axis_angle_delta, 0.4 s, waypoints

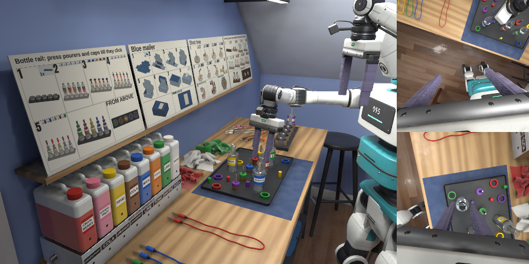R 556 -30 1039, 12 12 -98, 72 -70 0, 44. L 331 172 1338, 0 0 -100, 0 -100 0, 128. Base. Camera 782 1085 1548, 2 -94 -34, -100 -2 0

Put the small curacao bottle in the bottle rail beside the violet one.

right position: -0.1 -0.1 -3.9
base: 0.0 0.0 0.0
